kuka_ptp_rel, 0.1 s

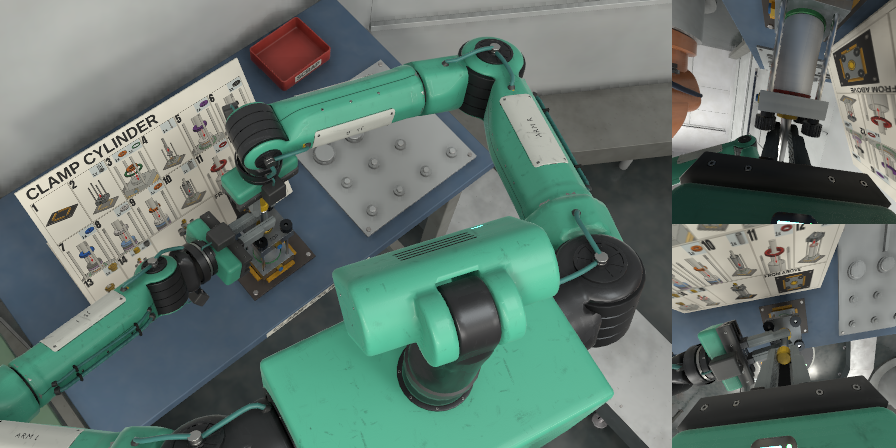R joints 75 17 -81 108 -103 98 76, 480 17 217, 0 0 -100, 21 -98 0, 19. L joints 52 49 -90 115 -7 5 61, 481 17 157, 25 -94 -21, 97 26 0, 13. Torso joints 762. Base. Camera -90 230 1436, 36 -22 -91, -46 -89 4

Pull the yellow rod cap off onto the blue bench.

R: GRIP(11.4)
L: PTP_REL {A1 -0.16, A2 -0.04, A3 0.07, A4 -0.11, A5 -0.03, A6 0.06, A7 -0.08}
L: GRIP(0.0)
